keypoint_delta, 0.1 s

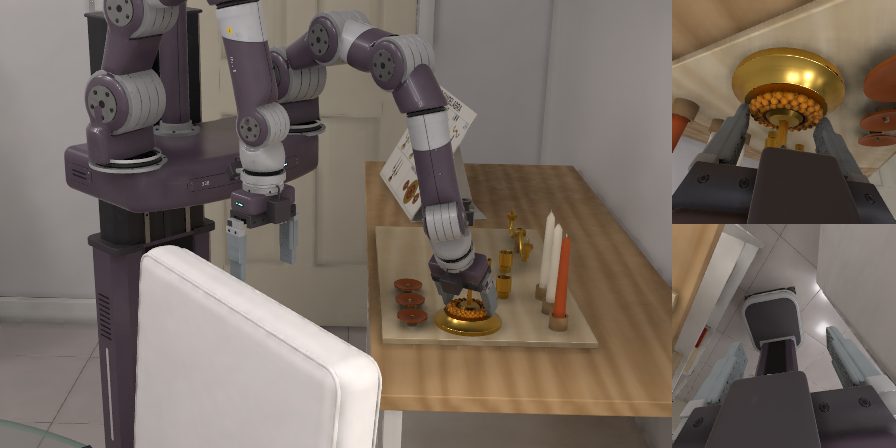R -105 555 1459, 0 100 0, -70 0 -71, 94. L 256 699 1658, 30 84 46, -84 0 55, 76. Base. Camera 751, 1 32 95, 100 -2 0

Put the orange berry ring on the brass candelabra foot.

R500500500 L501501501484501509514502489 B500500500
